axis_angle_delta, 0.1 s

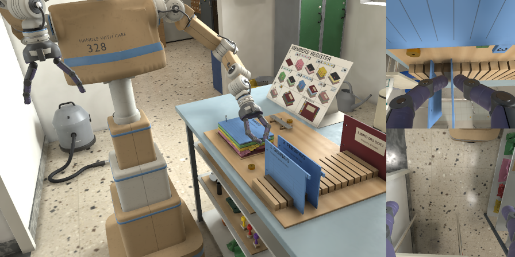R 466 -217 396, 0 0 -100, 0 100 0, 126, tips 0 -74 146, 0 74 147. L 513 421 86, 77 -2 -64, 2 100 -1, 6, tips 0 12 146, 0 -11 146. Base. Camera 1401 -106 679, -85 26 -46, 34 94 -10

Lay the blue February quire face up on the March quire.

right position: 0.5 0.0 -0.2; rotation: -0.27 0.96 -0.12 0.2
left position: 0.4 0.1 -0.2; rotation: 0.84 0.54 -0.02 0.5; gripper: 0.6; thumb: 0.0 0.0 0.0; index: 0.0 0.0 0.0
base: 2.7 -0.1 0.0
